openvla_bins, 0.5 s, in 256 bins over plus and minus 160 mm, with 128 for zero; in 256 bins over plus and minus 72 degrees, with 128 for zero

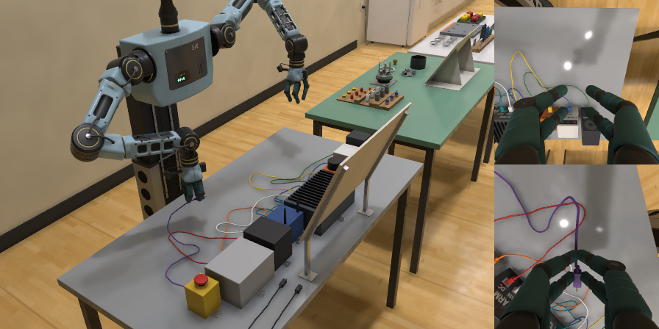R -183 113 1685, 4 87 49, -42 -43 80, 0, tips 18 -3 131, 19 6 131, -19 12 130, -19 -10 130. L 204 -274 2030, 6 87 49, 60 -42 68, 25, tips 18 20 131, 19 -21 131, -19 -20 131, -19 21 131. Base. Camera 1051, -6 -87 -49

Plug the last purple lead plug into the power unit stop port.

124 204 48 132 183 161 0 128 128 128 128 128 128 128 128 128 128 128 128 128 128 128 128 128 128 57 128 128 128 128 128 128 128 128 128 128 128 128 128 128 128
